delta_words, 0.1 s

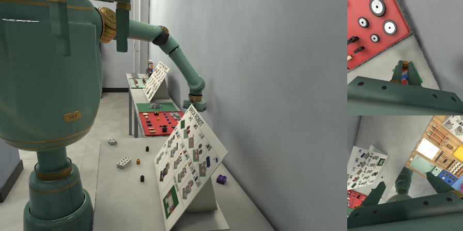R -129 39 430, 0 100 0, -56 0 -83, 110. L 130 468 1204, 1 100 0, 87 -1 -49, 15. Base. Camera 567, 2 34 94, 100 -6 0

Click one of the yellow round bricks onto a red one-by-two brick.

R right 0 L left 2 up 40 near 6 cw 6 close 15 B500500500
